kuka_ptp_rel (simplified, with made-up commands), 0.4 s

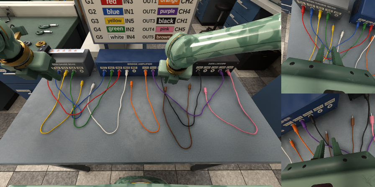R joints 113 29 -115 111 99 -83 120, 509 -126 86, 34 -7 -94, -19 -98 1, 23. L joints 94 72 -80 125 108 -101 84, 465 319 153, 34 0 -94, 0 -100 0, 23. Torso joints 304. Base. Head 0 53. Camera 154 0 470, 60 0 -80, 0 -100 0

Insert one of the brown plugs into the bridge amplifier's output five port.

R: PTP_REL {A1 -0.06, A2 -1.16, A3 -0.08, A4 -0.20, A5 -0.01, A6 -0.23, A7 1.46}
